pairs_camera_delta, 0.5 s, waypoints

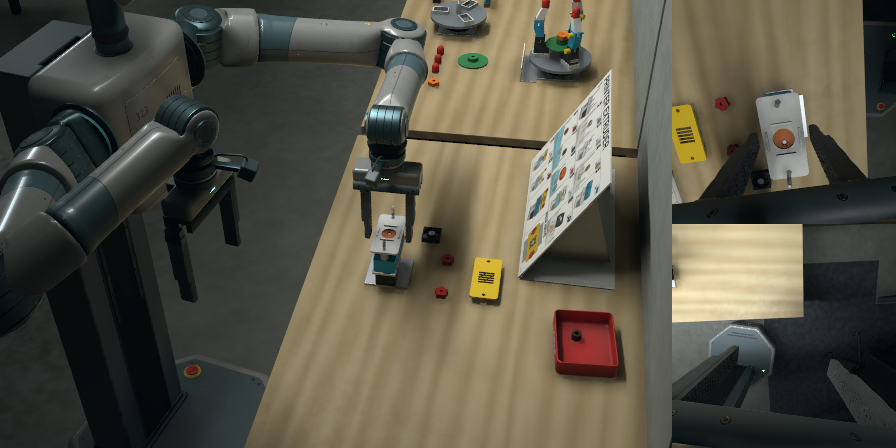R -194 64 1482, 5 78 63, -40 59 -70, 128. L 106 18 1921, 5 78 63, -97 -10 20, 71. Base. Camera 1333, -5 -78 -63

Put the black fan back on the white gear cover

R: position x=+0 y=+0 z=+0 | L: position x=+0 y=-25 z=-20 rotation rx=-0.1 ry=+0.0 rz=+0.0 | base forward=+0 left=+0 turn_left=+0.0
